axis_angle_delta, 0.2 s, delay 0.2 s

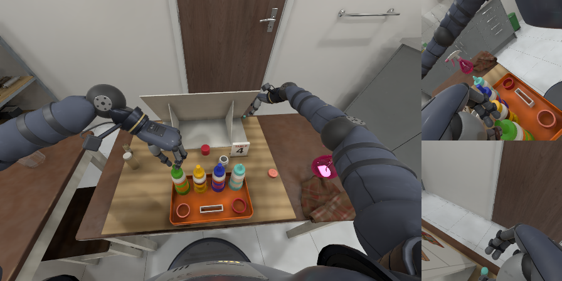R 741 -253 59, -10 47 -88, 98 19 0, 32, tips 15 23 124, 24 71 125, 6 70 125, -10 40 66, -21 39 60. L 372 83 196, -10 -7 -99, 20 98 -9, 7, tips 16 -36 124, 24 -61 126, 5 -55 124, -10 -43 56, -22 -42 51. Base. Camera 128 -7 584, 63 -6 -77, -9 -100 0

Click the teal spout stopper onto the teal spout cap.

right position: -0.1 0.0 0.1; rotation: -0.40 -0.84 -0.36 0.2; gripper: 3.3; thumb: 0.0 0.0 0.0; index: 0.0 0.0 0.0; middle: 0.0 0.0 0.0; ring: 0.0 0.0 0.0; little: 0.0 0.0 0.0
left position: 3.4 7.0 -0.1; rotation: 0.10 -0.03 0.99 25.9; gripper: 2.5; thumb: -0.1 0.7 0.1; index: -0.1 -0.5 0.0; middle: 0.1 -0.9 0.1; ring: 0.0 0.1 0.4; little: 0.0 0.1 0.3
base: 0.0 0.0 0.0
